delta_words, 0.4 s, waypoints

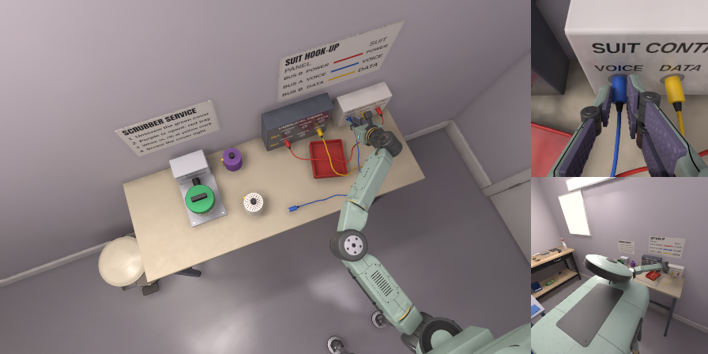R 352 1191 615, -25 69 68, 94 0 34, 17. Base. Camera 1268, 0 95 31, 100 0 0

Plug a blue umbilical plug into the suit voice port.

R near 1 tipaway 0 open 17 B500500500
